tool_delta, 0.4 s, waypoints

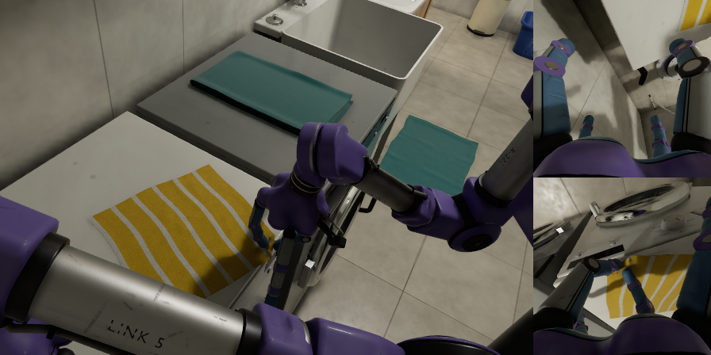R 96 703 520, -19 98 1, -98 -19 6, 8, tips 0 -15 179, 146 0 158, 0 13 180, -146 0 157. L -191 515 159, 0 100 -4, 22 4 98, 195, tips 0 110 179, 110 0 179, 0 -110 179, -110 0 179. Camera 725, 9 70 71, 99 -12 0

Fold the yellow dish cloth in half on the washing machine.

R500500500500500500492t500509500i500500500m500490501r500500500 L500500500
